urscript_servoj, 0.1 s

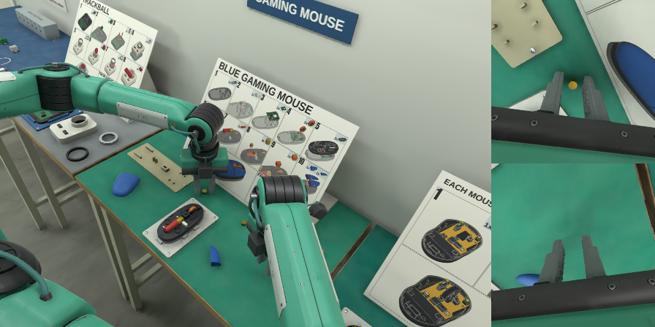R joints 56 79 -61 121 -98 89 -113, 452 -422 844, 0 0 -100, -45 -89 0, 23. L joints 79 -6 -87 71 -102 91 -61, 566 -168 816, -1 0 -100, 68 -74 -1, 25. Torso joints 545. Camera 76 -563 1478, 65 37 -67, 55 -83 7
servoj([0.9758, 1.3861, -1.0585, 2.1040, -1.7023, 1.5551, -1.9801]) # right
rq_move(201) # right
servoj([1.3712, -0.1050, -1.5126, 1.2331, -1.7774, 1.5804, -1.0667]) # left
rq_move(198) # left
set_torso([0.545])

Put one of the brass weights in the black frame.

rq_move(205) # left
